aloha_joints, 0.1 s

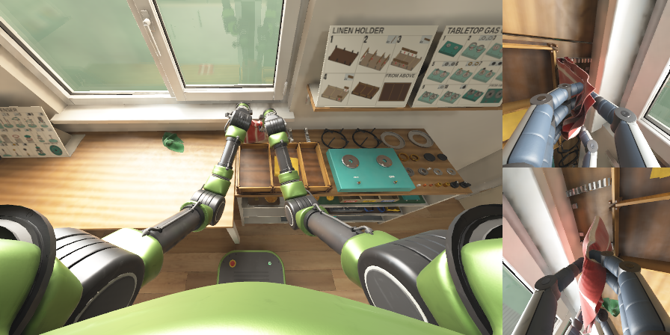R joints -13 26 83 -13 -38 -154, 780 -63 996, 51 19 -84, -86 10 -50, 1, tips 0 -6 147, 12 12 148, -12 12 148. L joints -19 30 82 -23 -44 -154, 780 27 1027, 52 -7 -85, 86 2 52, 0, tips 0 5 147, 12 -12 147, -12 -12 148. Torso joints 655. Base. Head 0 58. Camera 105 0 1646, 53 0 -85, 0 -100 0
[-0.332, 0.519, 1.437, -0.400, -0.764, -2.682, 0.00, 0.000, 0.005, 0.147, 0.012, -0.012, 0.147, -0.012, -0.012, 0.148, -0.232, 0.453, 1.442, -0.229, -0.662, -2.687, 0.01, 0.000, -0.006, 0.147, 0.012, 0.012, 0.148, -0.012, 0.012, 0.148, 0.655, 0.000, 0.000, 0.000, -0.001, 1.013]

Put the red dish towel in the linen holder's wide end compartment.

[-0.347, 0.436, 1.571, -0.365, -0.849, -2.711, 0.00, 0.000, -0.027, 0.124, 0.012, 0.015, 0.134, -0.012, 0.017, 0.133, -0.240, 0.383, 1.549, -0.206, -0.733, -2.711, 0.00, 0.000, 0.027, 0.125, 0.012, -0.018, 0.134, -0.012, -0.015, 0.134, 0.655, 0.000, 0.000, 0.000, -0.001, 1.013]
